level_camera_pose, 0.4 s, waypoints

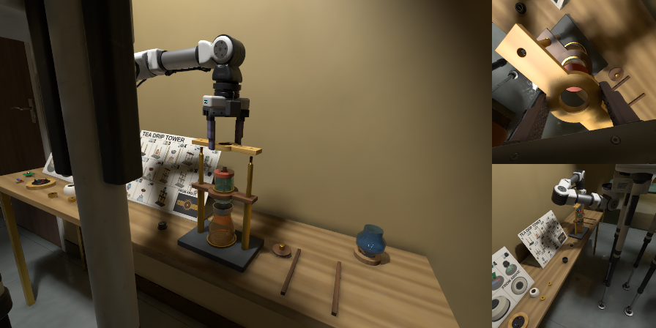R -48 122 599, 0 100 -1, 84 0 54, 66. Base. Camera 432, 2 28 96, 100 -6 0
R488531400500600499584500554066 B500500500

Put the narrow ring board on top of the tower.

R488532400500600499584500554055
